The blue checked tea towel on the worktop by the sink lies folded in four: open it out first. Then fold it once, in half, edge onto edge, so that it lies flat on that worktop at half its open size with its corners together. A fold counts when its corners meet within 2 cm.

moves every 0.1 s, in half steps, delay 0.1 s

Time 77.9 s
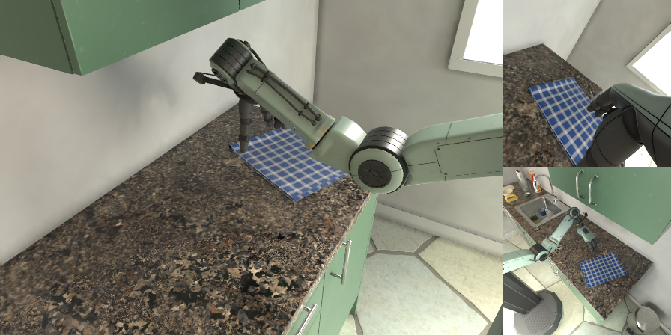C535 R499626473500600500554500584115t519487648i527625649m505626650r484626645e554603404

hold
R506506508
R517516523
R530528540
R539538553
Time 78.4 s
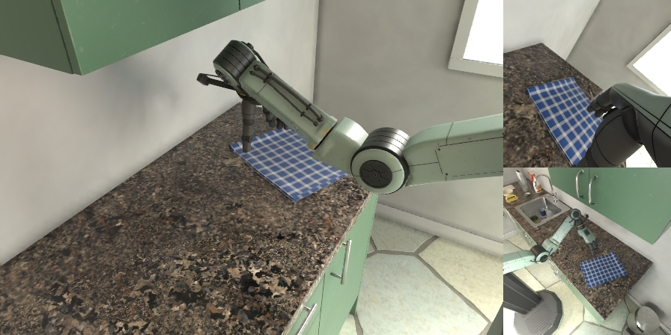C535 R502628476500600500554500584115t519487648i527625649m505626650r484626645e555603405

R546544560
R546546563503500500500
R546546563
R546546563502500499500
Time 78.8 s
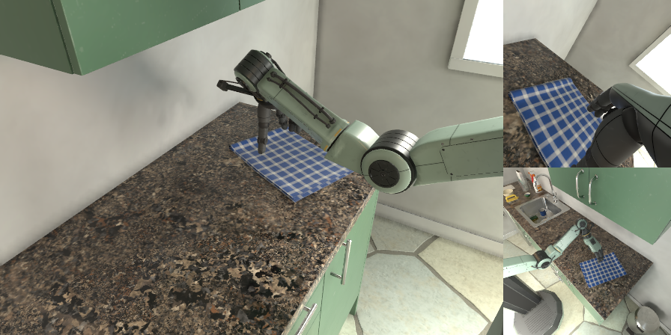C535 R511638489500600500554500584115t519487648i527625649m505626650r484626645e562608411

R545550561
R542554558
R533556545
R520554527
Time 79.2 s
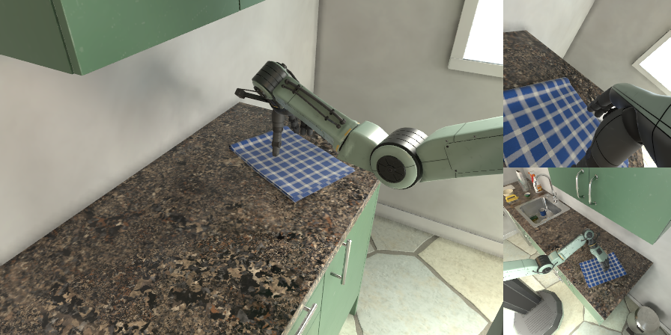C535 R521650503501600500554499584115t519487648i527625649m505626650r484626645e569610417

R510546510
R503534500
R500520500
R500508500
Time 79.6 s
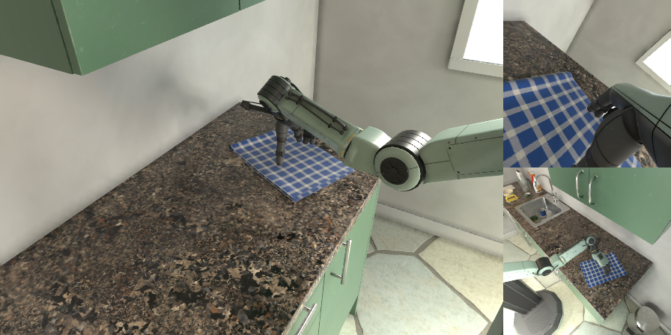C535 R523659505501600500554499584115t519487648i527625649m505626650r484626645e571612417

hold
hold
hold
R500504500
R500510500
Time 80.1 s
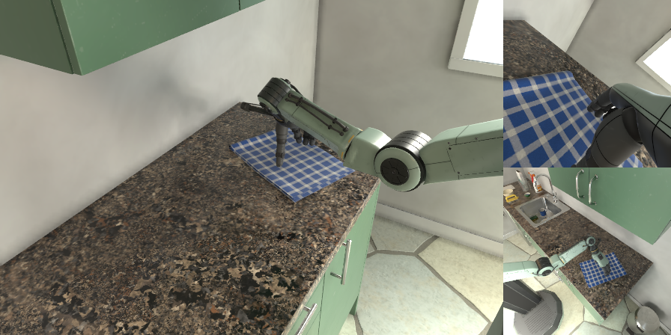C535 R523659505501600501554499584115t519487648i527625649m505626650r484626645e571612417

R500512500
R502512499
R502510499
R500510500
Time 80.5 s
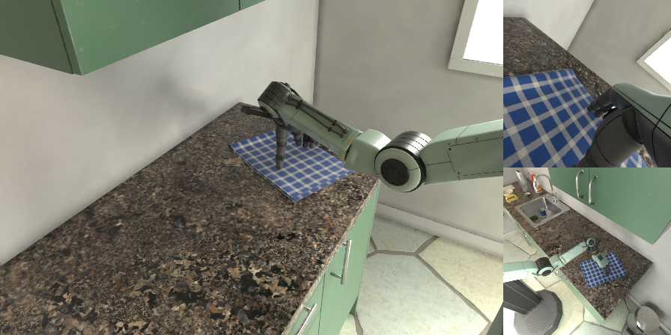C535 R523662505501600501554499584115t519487648i527625649m505626650r484626645e571612417

R500510500
R500510500
R500512500
R500512500
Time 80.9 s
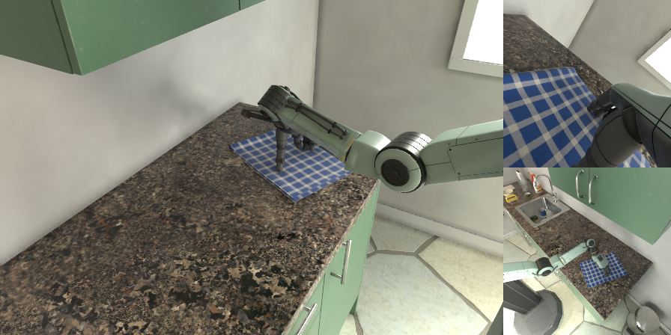C535 R523664505501600501554499584115t519487647i527625649m505626650r484626645e571613417

R500500500
hold
R500502500
hold
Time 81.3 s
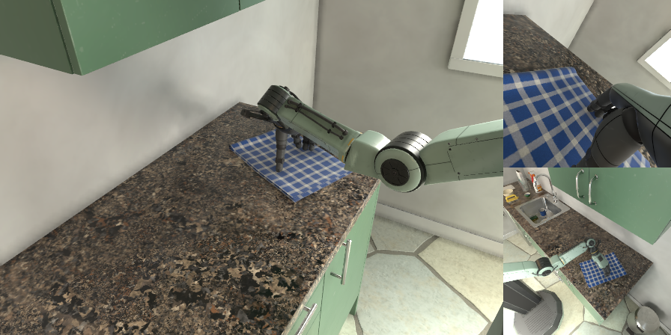C535 R523664505501600501554499584115t519487647i527625649m505626650r484626645e571612417

hold
hold
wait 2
R502502499
R502504499501498502500
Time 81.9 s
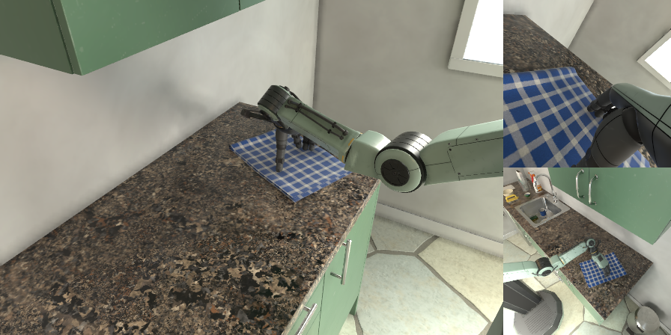C535 R523664505501600501554499584115t519487647i527625649m505626650r484626645e571613417

R504504499500492500500
R509504499500482500500
R514506499500472500500
R516506498500468500500
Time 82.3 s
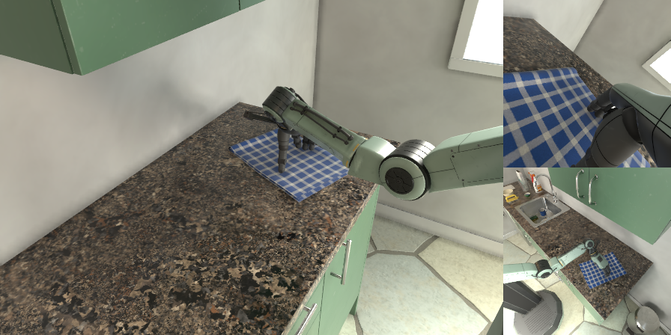C535 R524664505501600502546498589115t520486647i527625649m505626650r484626645e574616415

R516506498500468500500t499501500
R517506500500468500500
R517506500500466500500
R516506498498466501500
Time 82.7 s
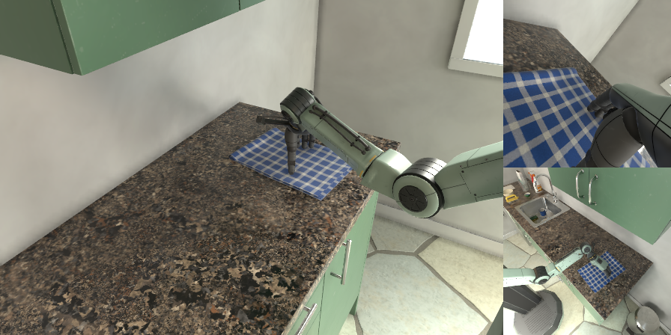C535 R527664505500600502523498597115t521486647i527625649m505626650r484626645e581625412

R516508498498468501500t498502501
R516508498500468500500m501500501
R517506500500466500500
R517508500500466500500
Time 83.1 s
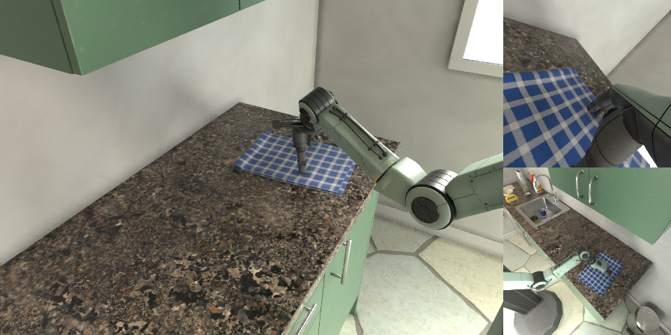C535 R530664504500600502499498600115t520487648i527625649m505626650r484626645e588631410

R517508500500468500500t498501500
R516508498498468501500m501500500
R516508498497466500500
R514508499500466500500t498501500
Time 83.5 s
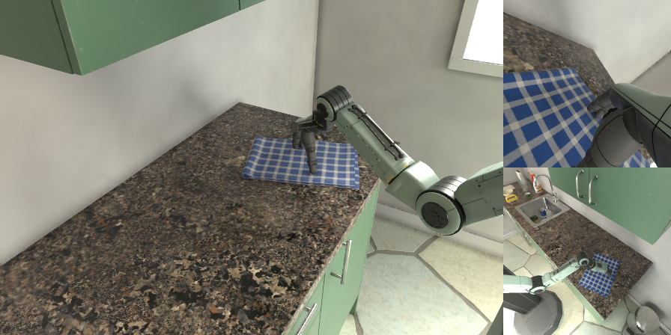C535 R534664504499600502475498597115t520487647i527625649m505626650r484626645e594635409

R514506499500466500500m501499500
R514506499497468500500
R516508501498468501500
R516506498500466500500m500498500
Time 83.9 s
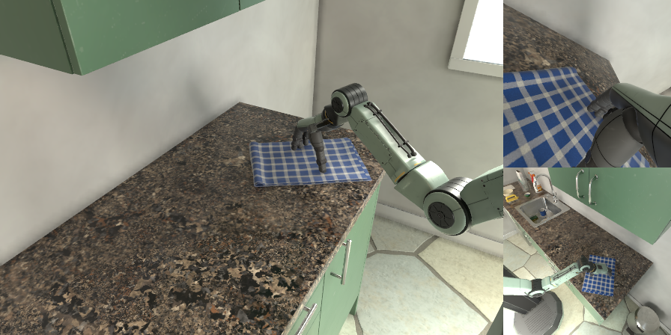C535 R537664504500600502452498588115t519488647i527625649m506627650r484626645e599636410

R516506498500466500500
R516506498498466501500
R519506499498468501500t499502500
R519506499500468500500
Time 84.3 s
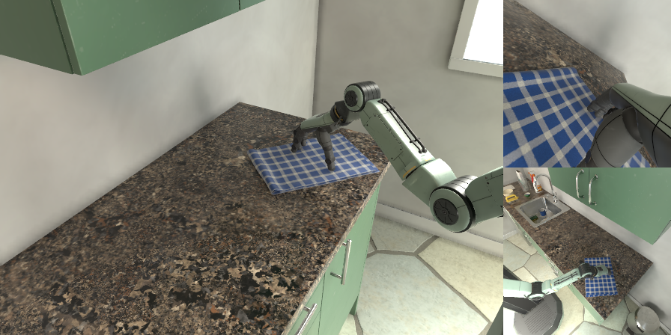C535 R540664503499600501432498573115t519487647i527625649m505626649r484626645e603637412

R518506497500466500500
R519506499498466501500t499502500m500499501
R517506500498468501500t499503500
R517506500500468500500
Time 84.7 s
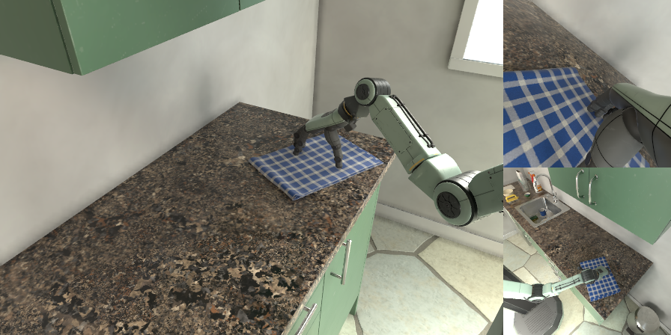C535 R543664503499600501416498554115t520489647i527625649m505626650r484626645e606635415

R516506498500466500500m501498501
R516506498497466500500
R516508498497468500500m501497501
R514506499500470500500t499501501
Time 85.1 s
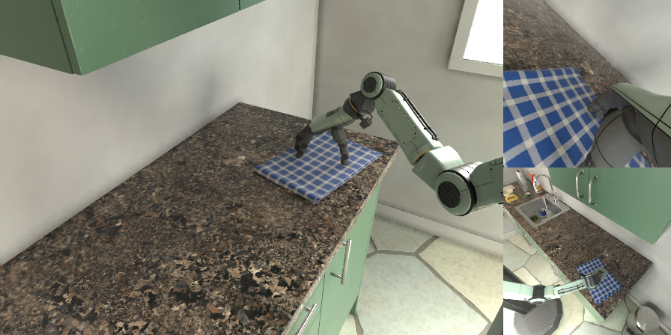C535 R546664502499600501405498532115t520491647i527625649m505627650r484626645e608633420

R514506499500474500500
R512506499497480500500m501497500
R507506500497484500500t499500500
R506508501
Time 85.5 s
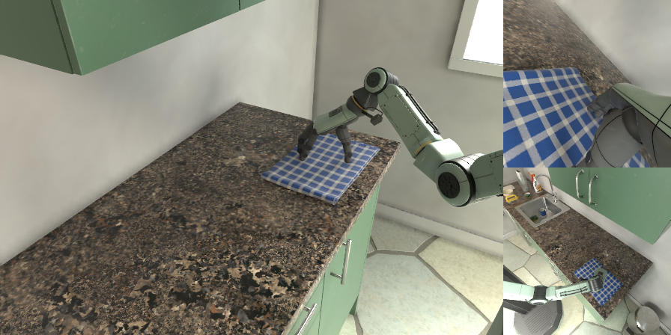C535 R549664502498600501401498515114t520492648i527625649m505625650r484626645e609630424

R506508501500496500500
R503506500m500499500
hold
hold
hold
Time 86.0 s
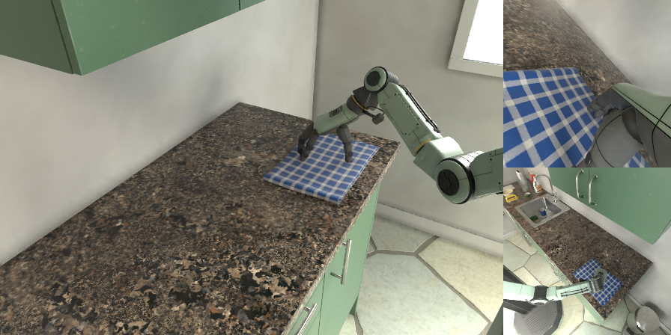C535 R549664502498600501401498512114t520492648i527625649m505625650r484626645e609629425

Rm501500500
Rm501500500
Rm500501500
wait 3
R503508500497498500500
R515508504497496500500
R529506509498494501500
R524506510500496500500
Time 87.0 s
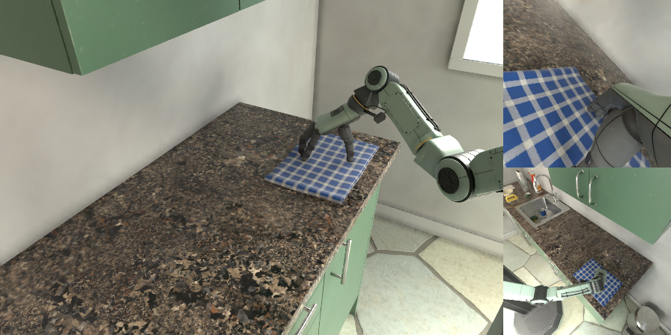C535 R551664502499600500401499511115t520492648i527625649m505628649r484626645e609628426

Rm500497501
R504506502
R503506500
hold
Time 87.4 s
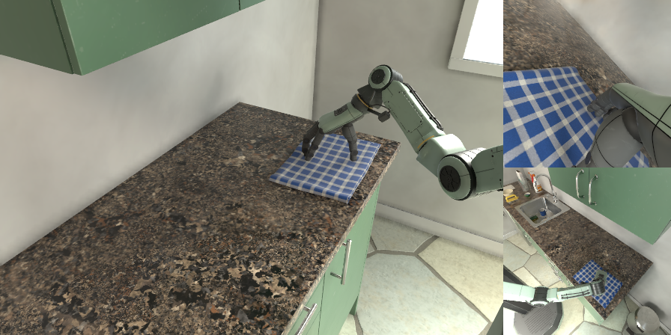C535 R553664503499600500400499510115t520492648i527625649m505627650r484626645e610628426

R503502500m499496501
R503488500e501482502
R501470502e501464502
R501454502t500498500m500499500e500454503
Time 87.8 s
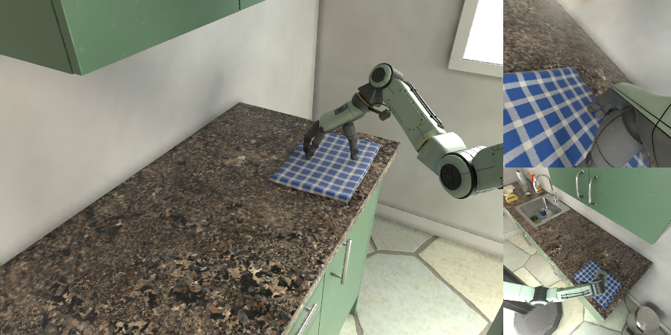C535 R553662503499600500400499510114t519492648i527625649m505624650r484626645e610627426

R502446499t500496500m501502500e500454503
R500450500m501502499e500456503
R500458500t500497500e498458501
R500460500e500458500
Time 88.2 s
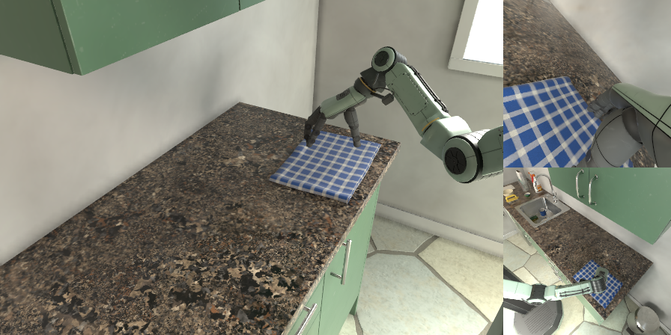C535 R553651503499600500400499509115t519488648i527625649m505625650r484626645e610617427

R500464500e500458500
R500478500e502466499
hold
hold
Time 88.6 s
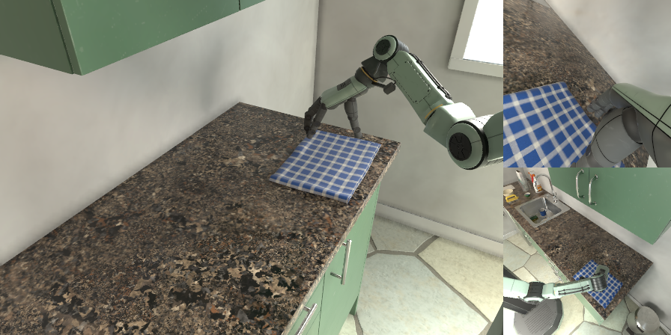C535 R553645503499600500400499509115t519487647i527625649m505626650r484626645e610608426

R500500500
hold
hold
R502500503500506500500t500505502i500497501m500496500r500497500
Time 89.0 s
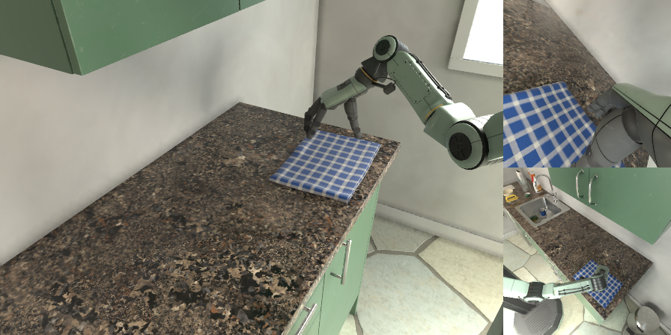C535 R553645503499600500400499509115t519487647i527625649m505626650r484626645e610608426

R505502506500516500500t500508502i500494501m500493500r500493500
R507504512500524500500t500511501i500491501m500490500r500491500
R509506516500530500500t500510500i500490500m500489500r500490500
R509506516500534500500i500490499m500489500r500489500
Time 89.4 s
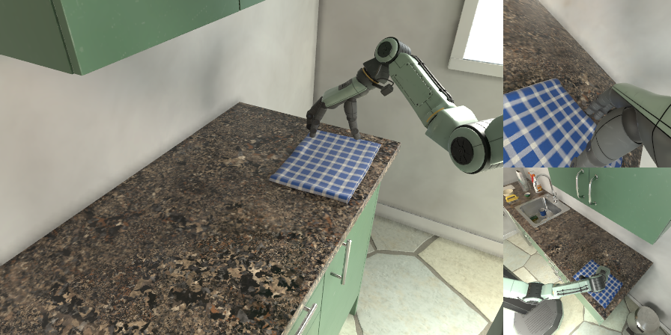C535 R554646506499600500403499523103t519495649i527617650m506617650r484618645e611610425

R507506517500534500500t500505499i500490500m500489501r500489500
R506508515500534500500t500503498i500490500m500489500r500489500
R507506517502534499500t500506499i500490500m500489500r500489500
R509506516502534499500t500509500i500496500m500495500r500495500
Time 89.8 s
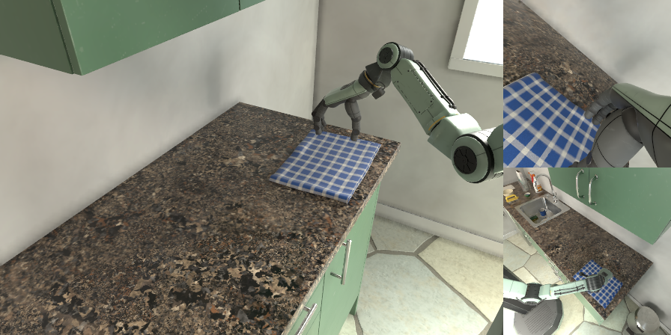C535 R556647509499600499412499548081t519504649i527604650m506603650r484604645e612613421

R509506516500534500500t500505500i500496500m500496500r500496500
R509508516500532500500t500505500
R507506517502532499500t500504500i500497500
R507506517500534497500t500501500i500499500
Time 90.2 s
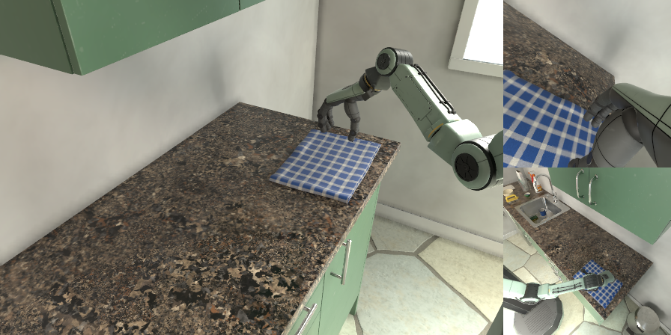C535 R558649513499600499428499569068t519511649i527599650m506598650r484599645e612615418

R507506517499534498500t500505500i500497500m500498500
R507508517500534500500t500501500i500499500m499500500
R509508516502534499500t500503500i500499500
R509506516502532499500t500501500i500501500m500501500
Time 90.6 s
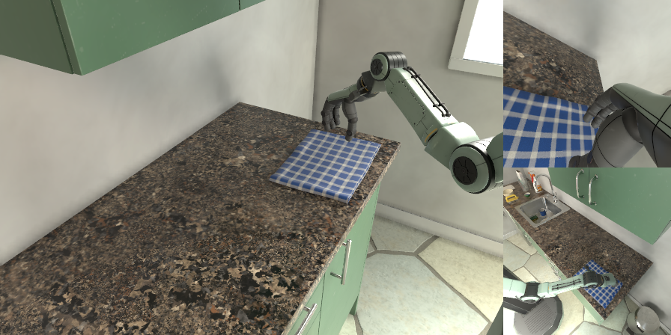C535 R560651517499600499448500586063t519514649i527597650m505597650r484599645e610616417

R507506517500532500500t500501500
R507506517500534500500t500499500
R507506517502534499500t500499500
R506506515502534499500
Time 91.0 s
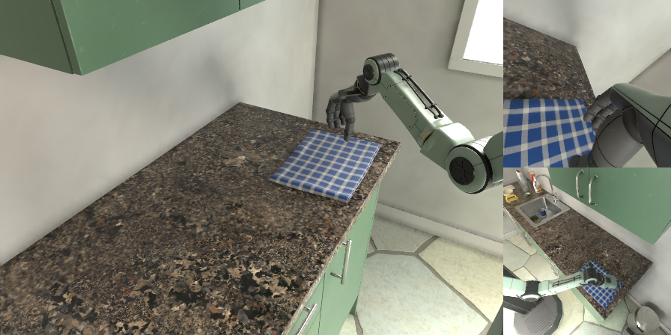C535 R562652521499600499472501596064t520515649i527597650m505597650r484599645e608615416

R509506516500534497500
R509506516499532498500
R507506517500532500500
R507506517502534499500
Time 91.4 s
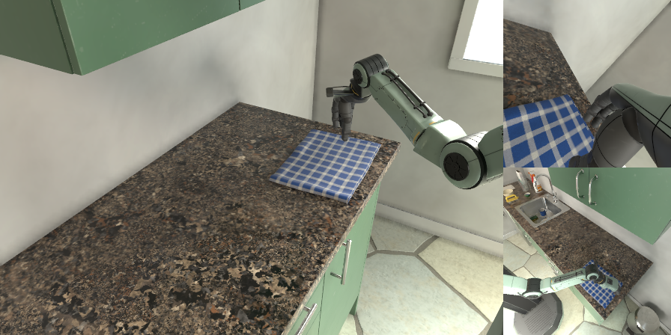C535 R564653524499600499498501600064t519515649i527597650m505597650r484599645e605613418

R507506517500534497500
R507506517499534498500
R509506516500534500500
R509506516502532499500
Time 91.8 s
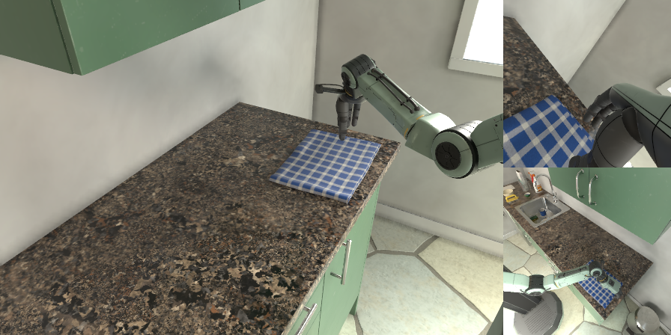C535 R565655528499600499524502597064t519514649i527597650m505597650r484599645e601609421

R506506515502532499500
R505504514500528500500
R507504512499522498500
R506504508499516498500
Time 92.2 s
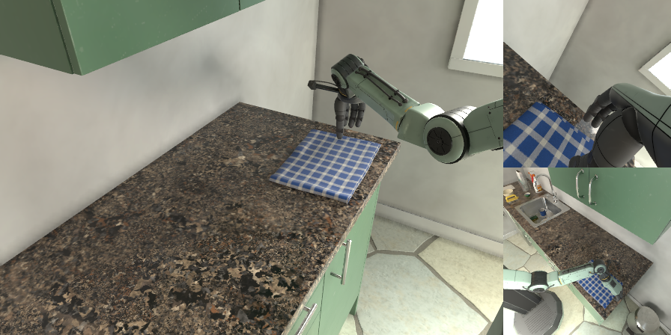C535 R567656531499600499546501589064t519514649i527597650m505597650r484599645e597603426

R504500505500512500500
hold
R500500500
hold
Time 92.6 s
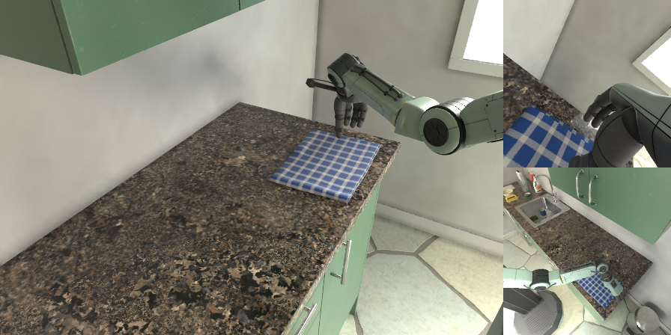C535 R567657532499600499552501585064t519514649i527597650m505597650r484599645e596600428

hold
R500508500
R502516499497498502500
R500522497495496504500
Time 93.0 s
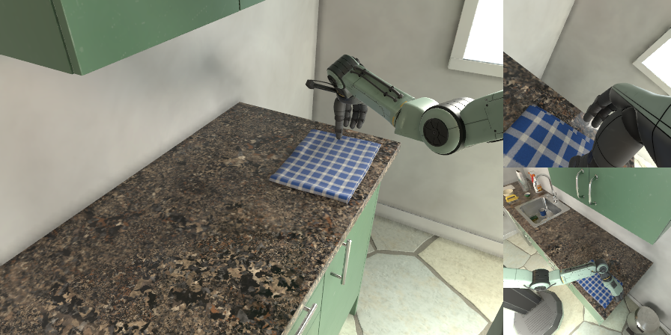C535 R567658532499600498552502585064t519514649i527597650m505597650r484599645e596600428

R499522498497496502500
R502518499496498501500
R502514499497498502500
R500508500
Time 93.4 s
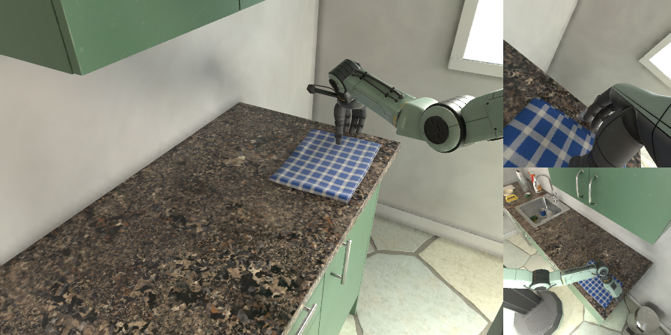C535 R567662532497600495550506587064t519514649i527597650m505597650r484599645e596599429

R500508500498500501500
R500504500
R500504500
hold
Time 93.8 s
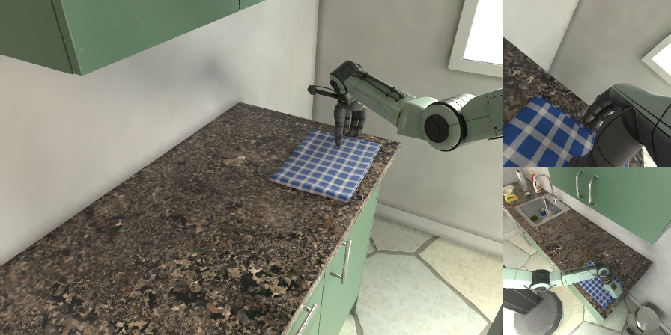C535 R567664532497600494550507587064t519514649i527597650m505597650r484599645e596599430

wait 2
R499498498502500499500
R500494497505500496500i500501500
R499494498
hold
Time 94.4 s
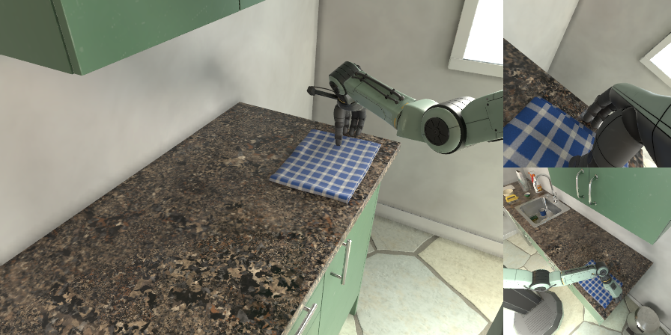C535 R567663532498600496550504587064t519514649i527597650m505597650r484599645e596600429

hold
hold
R500502500502500499500
R500502500503500498500t500502500i500498500m500498500r500498500
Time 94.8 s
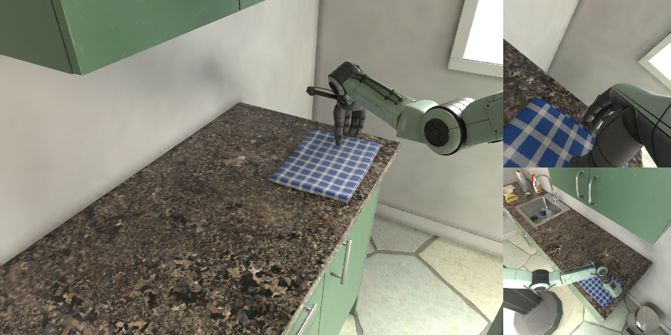C535 R567663532498600497550504587064t519514649i527598650m505597650r484599645e596600429

R499502496503500498500t500503500i500499500m500499500r500497500
R498500494t500509500i500495500m500498500r500495500
R496500495502500499500t500502500i500498500m500498500r500498500
R496500495t500504500i500495500m500495500r500496500
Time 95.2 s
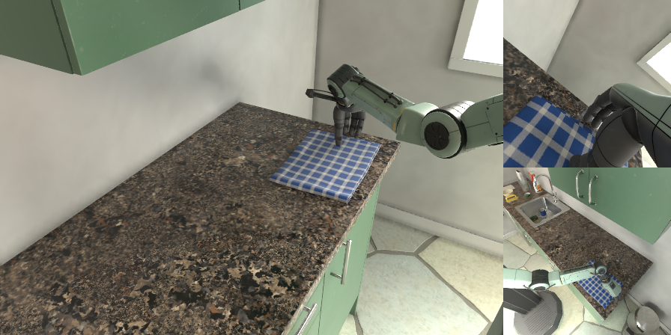C535 R567663531500600499550501587060t520518649i527596650m505596650r484596645e596601427

R498500494t500502500i500495500m500495500r500496500
R498500494t500504500i500495500m500495500r500495500
R496500495t500504500i500495500m500495500r500495500
R496500495t500504500i500495500m500495500r500495500
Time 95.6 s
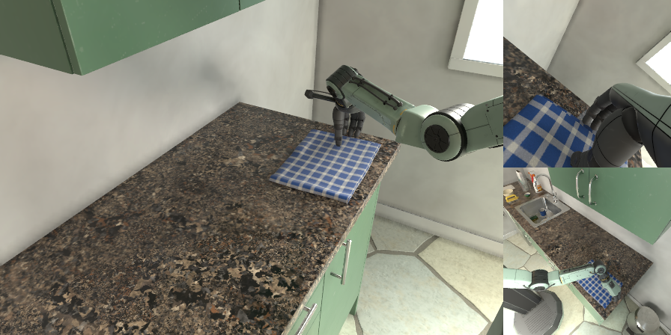C535 R566663530500600499550501587050t520522649i527590650m505591650r484591646e596602426

R497500492504500499500t500504500i500496500m500495500r500495500
R497500492509500496500t500504500i500495500m500495500r500495500
R496502491511500495500t500504500m500496500r500496500
R496502491511500495500t500504500i500495500m500496500r500496500
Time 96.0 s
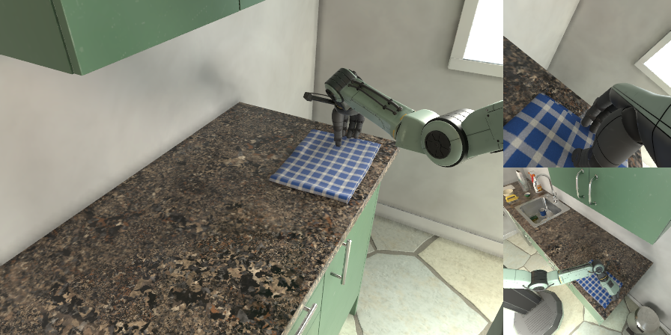C535 R566663529501600503550497587039t520527649i527585650m506585650r484585645e596604424

R497502492t500504500i500496500m500496500r500496500
R496504495t500504500i500495500m500495500r500496500
R498504497t500504500i500496500m500496500r500496500
R498502494t500504500i500496500m500495500r500495500
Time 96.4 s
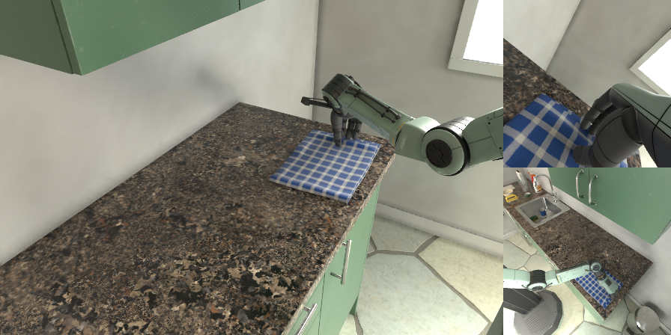C535 R565663528504600507549492587029t520532649i527579650m506580650r484580645e595607421

R498502494t500504500i500496500m500496500
R498502494t500504500i500495500m500495500r500495500
R499502496t500503500m500496500r500496500
R498500497t500503500i500495500m500495500r500495500
